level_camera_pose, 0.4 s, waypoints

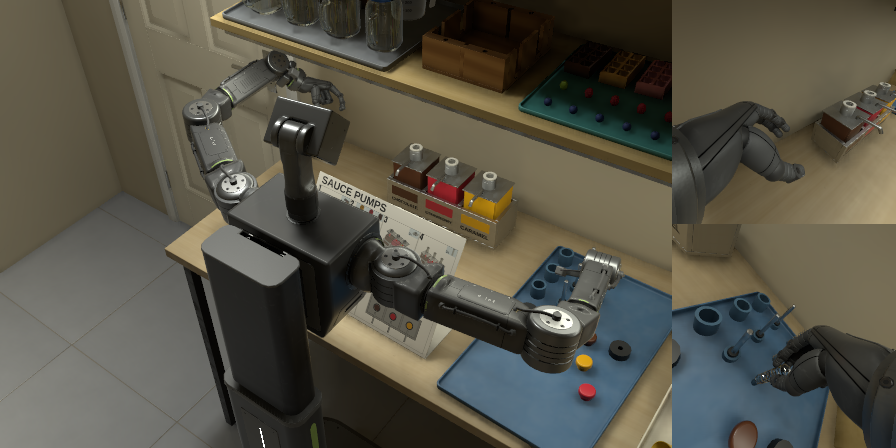R 507 1302 1191, 0 100 0, 47 0 88, 10, tips 13 27 104, 20 48 105, 5 50 105, -8 33 50, -18 33 45. L -81 1148 1777, 39 77 -51, -80 0 -60, 49, tips 13 -8 104, 20 -70 106, 5 -70 106, -8 -34 55, -18 -33 50. Base. Camera 1391, -4 66 75, 100 6 0
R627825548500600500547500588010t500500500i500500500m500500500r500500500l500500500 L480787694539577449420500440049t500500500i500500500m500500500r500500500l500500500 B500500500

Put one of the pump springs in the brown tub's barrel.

R622809557500600501547499588000t501509498i499496498m500496498r500501497l500501498 L480787694538577449420500440049t500501500
